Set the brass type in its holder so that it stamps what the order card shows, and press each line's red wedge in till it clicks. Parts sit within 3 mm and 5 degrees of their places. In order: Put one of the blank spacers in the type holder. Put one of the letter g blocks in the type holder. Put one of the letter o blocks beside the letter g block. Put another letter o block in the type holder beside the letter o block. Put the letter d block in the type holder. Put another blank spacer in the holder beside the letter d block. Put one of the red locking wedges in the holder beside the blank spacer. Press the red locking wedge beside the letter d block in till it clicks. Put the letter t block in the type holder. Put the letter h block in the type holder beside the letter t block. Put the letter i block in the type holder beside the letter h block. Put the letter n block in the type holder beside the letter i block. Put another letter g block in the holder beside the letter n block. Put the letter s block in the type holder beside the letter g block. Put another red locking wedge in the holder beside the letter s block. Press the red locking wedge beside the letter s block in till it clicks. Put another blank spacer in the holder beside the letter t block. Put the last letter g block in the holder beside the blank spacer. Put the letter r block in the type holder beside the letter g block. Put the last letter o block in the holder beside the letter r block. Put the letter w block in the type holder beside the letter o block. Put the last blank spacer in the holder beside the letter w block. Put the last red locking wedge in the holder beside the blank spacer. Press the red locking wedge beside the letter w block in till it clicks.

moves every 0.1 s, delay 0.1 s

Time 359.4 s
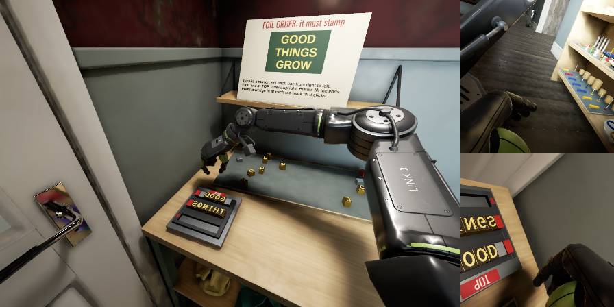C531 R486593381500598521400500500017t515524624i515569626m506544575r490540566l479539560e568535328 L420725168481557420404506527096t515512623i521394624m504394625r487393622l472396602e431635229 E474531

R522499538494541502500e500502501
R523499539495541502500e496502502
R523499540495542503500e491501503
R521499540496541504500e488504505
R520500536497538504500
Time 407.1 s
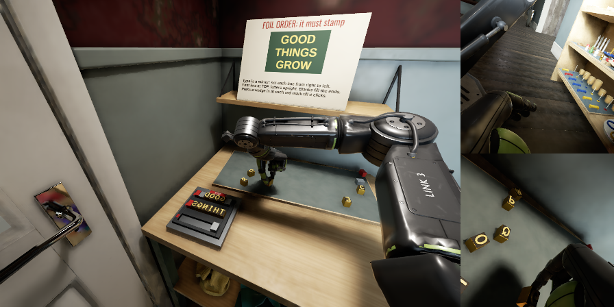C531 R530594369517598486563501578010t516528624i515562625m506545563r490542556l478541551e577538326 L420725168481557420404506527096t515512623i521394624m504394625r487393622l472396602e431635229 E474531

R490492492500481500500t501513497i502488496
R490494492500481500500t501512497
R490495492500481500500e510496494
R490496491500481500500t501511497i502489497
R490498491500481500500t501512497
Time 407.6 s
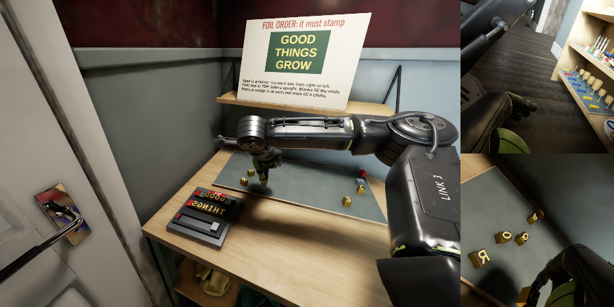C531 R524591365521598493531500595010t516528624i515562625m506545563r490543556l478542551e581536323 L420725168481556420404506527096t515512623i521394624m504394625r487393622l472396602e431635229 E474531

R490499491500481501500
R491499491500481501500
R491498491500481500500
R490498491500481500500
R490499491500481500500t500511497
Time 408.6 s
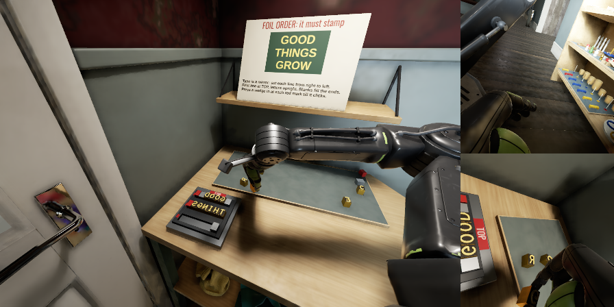C531 R515591357520598508461500592010t515528624i516562626m506545563r490543556l478542551e592541318 L420725168481556420404506527096t515512623i521394624m504394625r487393622l472396602e431635229 E474531

R490500492500481500500
R491499492500481500500
R491499492500481501500
R490498491500481501500
R490498491500482500500
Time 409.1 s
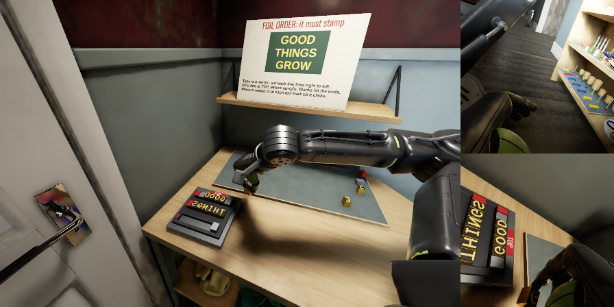C531 R510591353516598515431500573010t515528624i516562626m506545563r490543556l478542551e595544315 L420725168481557420404506527096t515512623i521394624m504394625r487393622l472396602e431635229 E474531

R491498492500482500500
R491499493500481500500
R491499493500481500500
R491499492499481500500e503499498
R491499491499481500500
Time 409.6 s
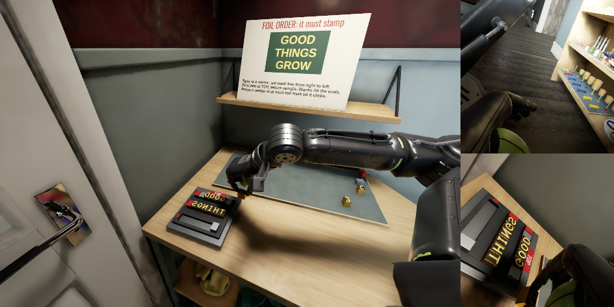C531 R505590349510598520410500545010t515528624i516562626m506545563r490543556l478542551e597545315 L420725168481557420404506527096t515512623i521394624m504394625r487393622l472396602e431635229 E474531

R491499491500481500500
R490500492500481501500
R490500493500481501500
R491500493500481500500
R491499492500481500500
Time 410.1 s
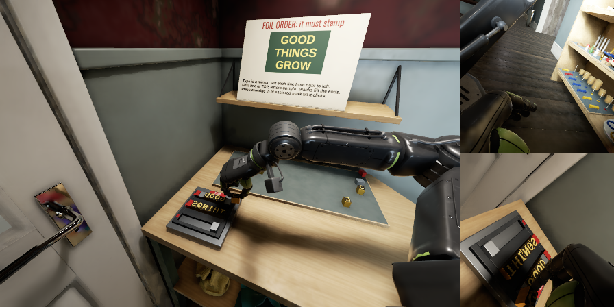C531 R500591345502598521401500511010t515528624i516562626m506545563r490543556l478542551e595545316 L420725168481557420404506527096t515512623i521394624m504394625r487393622l472396602e431635229 E474531

R491499492500481500500
R491499492500481500500
R492499492500481500500e492498506
R492499492500481500500
R491499493500481500500
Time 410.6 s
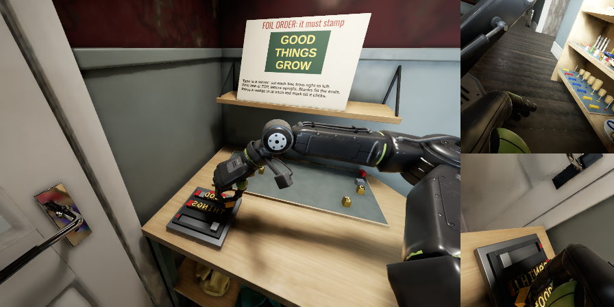C531 R495591340494598521403500475010t515528624i516562626m506545563r490543556l478542551e592545319 L420725168481556420404506527096t515512623i521394624m504394625r487393622l472396602e431635229 E474531

R491500493500481500500
R491500493500481500500
R491499493500481500500
R491499493500481500500
R490499492500481500500e482499510
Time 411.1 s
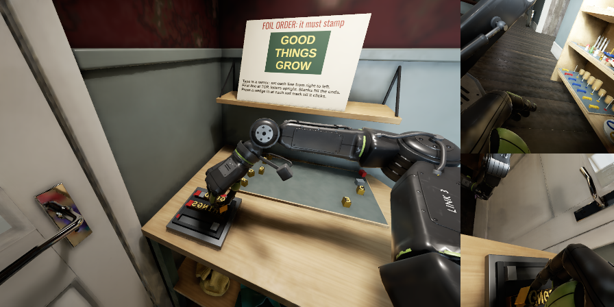C531 R491591337487598518418500443010t515528624i516562626m506545563r490543556l478542551e584547324 L420725168481556420404506527096t515512623i521394624m504394625r487393622l472396602e431635229 E474531

R490500492500481500500e483498509
R491501492500481500500e482499509
R492502492500481499500
R491502493500481499500
R491503493500481500500
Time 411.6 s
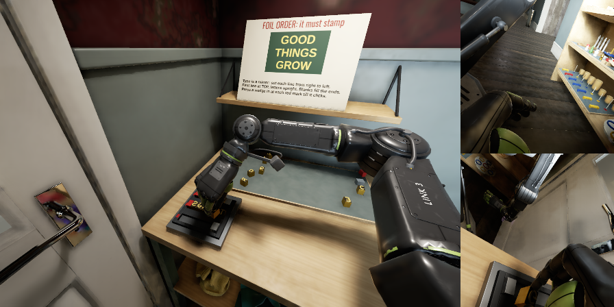C531 R486592332482598512443500418010t515528624i516562626m506545563r490543556l478542551e574547329 L420725168481557420404506527096t515512623i521394624m504394625r487393622l472396602e431635229 E474531

R492505494500484500500
R494506496500488500500
R496505497500493500500
R499502498500497500500t502511497
R500500499
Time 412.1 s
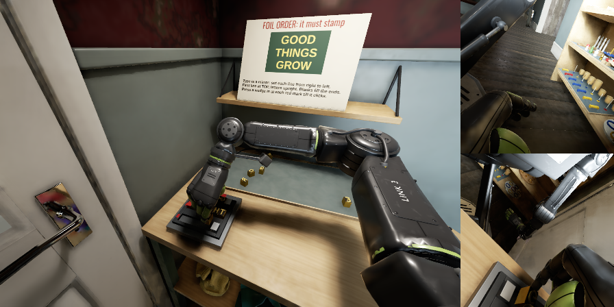C531 R483595330480598508464500407010t515528624i516562626m506545563r490543556l478542551e568549332 L421725168481557420404507527096t515512623i521394624m504394625r487393622l472396602e432635229 E474531

hold
hold
hold
hold
R501499500
hold
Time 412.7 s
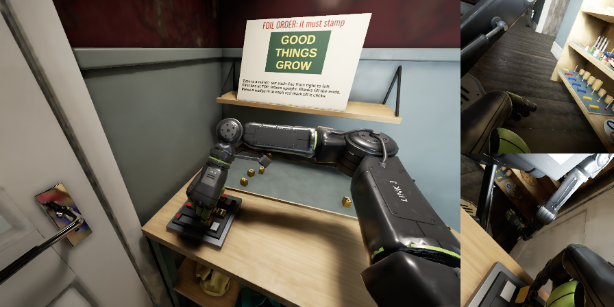C531 R483595330480598508464500407010t516528624i516562626m506545563r490543556l478542551e568549332 L421725168481557420404507527096t515512623i521394624m504394625r487393622l472396602e431635229 E474531

hold
hold
R500504499
R500509498500501500500
R500510498
R500509498e500500500
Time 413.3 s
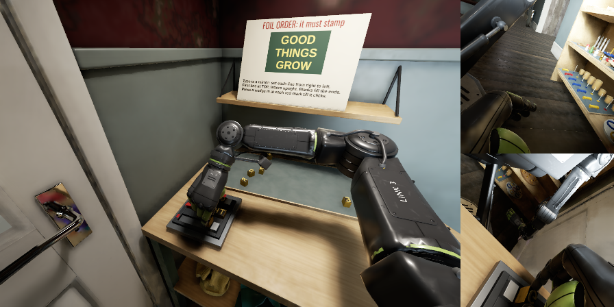C531 R483597330480598508463500407010t516528624i516562626m506545563r490543556l478542551e569550332 L421725168481557420404507527096t515512623i521394624m504394625r487393622l472396602e431635229 E474531

R501508498
R501505498
R502503499
R503501499t500512497i501488496
R502501499
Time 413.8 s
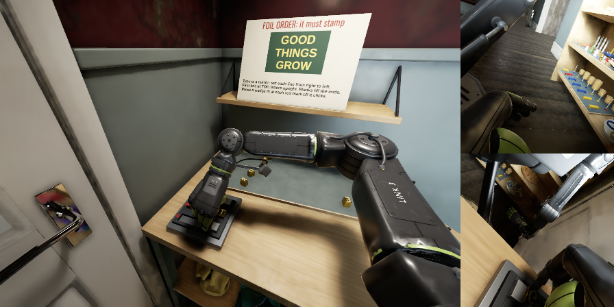C531 R483601330480598508463500407010t516528624i516562626m506545563r490543556l478542551e569551332 L421725168481556420404507527096t515512623i521394624m504394625r487393622l472396602e431635229 E474531

R502501499
hold
Ri502487496
Rt502513497
hold
Rt502510498i502490497
Rt501503499i501497499
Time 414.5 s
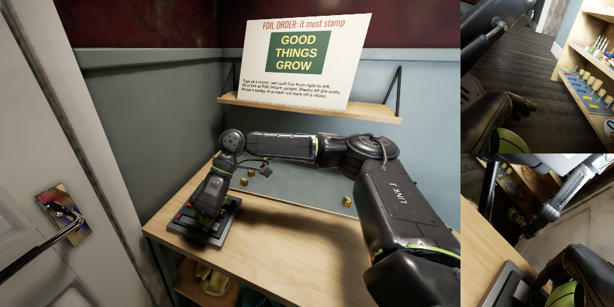C531 R484601330480598508463500407010t515528624i515562626m506545563r490543556l478542551e570551332 L421725168481557420404507527096t515512623i521394624m504394625r487393622l472396602e432635229 E474531

R501499499t500499500i500501500
R501498499t500497500i499503500
R501496500500501500500t500495500i499505500
R501488501t501492500i500509500m500499505r500498504l501498502
R502481503500504500500t500496500i500507500m500499504r500499503l501497503
R506482511500515499500i500504500m500499508r500498507l501498506
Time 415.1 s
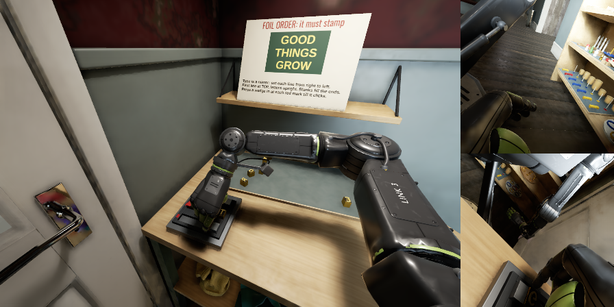C531 R484598330480598508462500408021t515521624i515570626m506544565r490542558l478541552e571549331 L421725168481556420404506527096t515512623i521394624m504394625r487393622l472396602e431635229 E474531

R512486521499526497500t500501500m500500506r500499504
R516491529498534497500m500500506l500500503e525492488
R517494534497539497500m500500502r500500502l500500502e524491487
R518496535497541497500m500500502l500500502
R518498535496541498500r500500502
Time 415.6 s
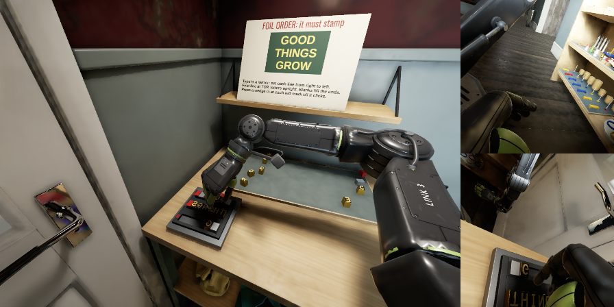C531 R492593344492599512418500443022t515521624i515572626m506543573r490541563l479539558e583546325 L420725168481556420404506527096t515512623i521394624m504394625r487393622l472396602e431635229 E474531

R518498535496541499500r500500502
R519499536496542499500l500500501
R518498536497542499500m500500501r500499501e513494490
R517500534496541500500e509492492
R517501531497537501500
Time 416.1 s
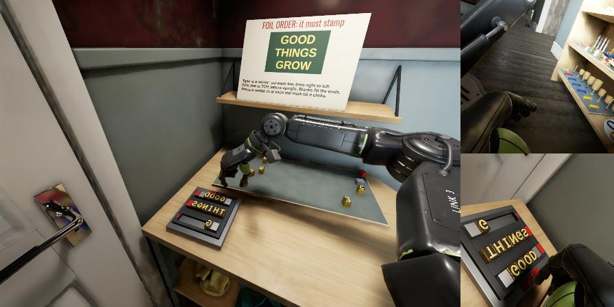C531 R502593363501600507401500517021t515521624i515572626m506543574r490540566l478539560e590544320 L420725168481557420404506527096t515512623i521394624m504394625r487393622l472396602e431635229 E474531

R516504529497534501500
R513506525498529501500
R510507520499523501500
R507508513499516501500
R504508508499511500500
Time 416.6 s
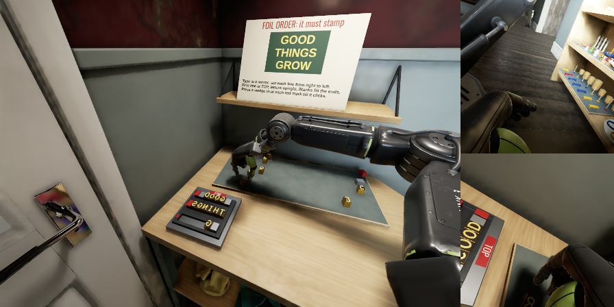C531 R509596377501600501424500565021t515521624i515572626m506543574r490540566l478539560e591544319 L420725168481556420404506527096t515512623i521394624m504394625r487393622l472396602e431635229 E474531

R502505504
hold
R499500499501500500500
R499499499
hold
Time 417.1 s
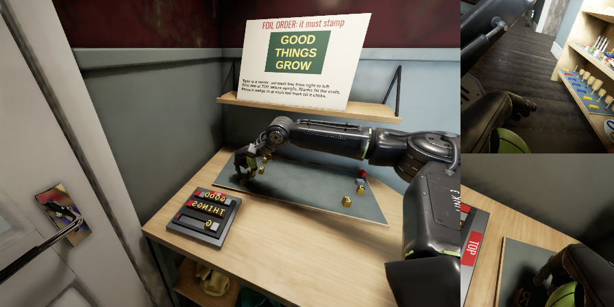C531 R510598378501600501429500570021t515521624i515572626m506543574r490540566l478539560e591545319 L420725168481556420404506527096t515512623i521394624m504394625r487393622l472396602e431635229 E474531

R500500499
R499506499
R499512499500501500500e499501501
R499512499e497500502
R499508500500500500500
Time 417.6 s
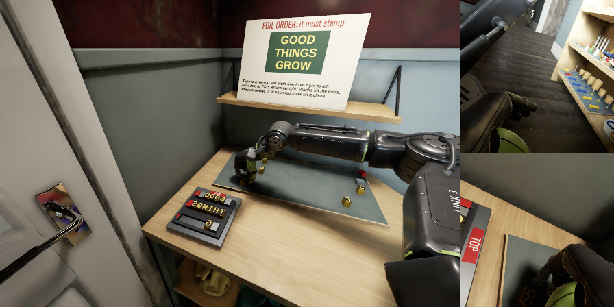C531 R510602378501600501429500571021t515521624i515572626m506543574r490540566l478539560e590545320 L420725168481556420404506527096t515512623i521394624m504394625r487393622l472396602e431635229 E474531

R499504499
hold
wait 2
Rt500505500i500494500
hold
Rt500505500i500494500
